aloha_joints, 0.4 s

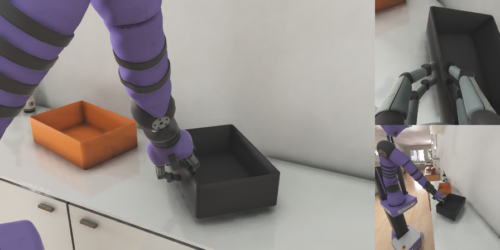R joints 18 34 48 133 13 -7 10, 460 267 905, 31 52 -80, 95 -15 27, 0, tips 18 -7 145, 18 7 146, -18 6 146, -18 -8 146. Torso joints 524. Camera 257 -518 1362, 25 88 -40, 96 -28 -1
[0.307, 0.588, 0.841, 2.313, 0.223, -0.114, 0.175, 0.00, 0.018, -0.007, 0.145, 0.018, 0.007, 0.146, -0.018, 0.006, 0.146, -0.018, -0.008, 0.146, 0.524]

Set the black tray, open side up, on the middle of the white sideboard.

[0.278, 0.637, 0.812, 2.340, 0.204, -0.220, 0.156, 0.00, 0.018, 0.015, 0.132, 0.018, -0.027, 0.122, -0.018, -0.031, 0.120, -0.018, 0.029, 0.122, 0.524]
